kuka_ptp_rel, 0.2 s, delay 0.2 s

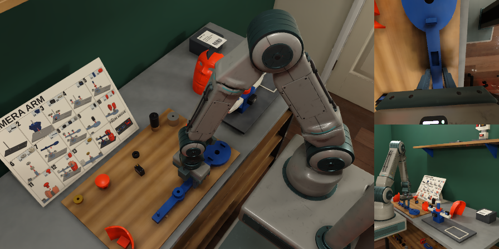R joints -31 28 7 132 -9 20 136, 353 218 30, 0 0 -100, -100 1 0, 31. Torso joints 501. Base. Camera 50 613 946, 39 -49 -78, -78 -63 0

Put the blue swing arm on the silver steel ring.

PTP_REL {A1 0.27, A2 -1.05, A3 0.31, A4 0.04, A5 0.32, A6 0.98, A7 -0.28}
GRIP(0.0)
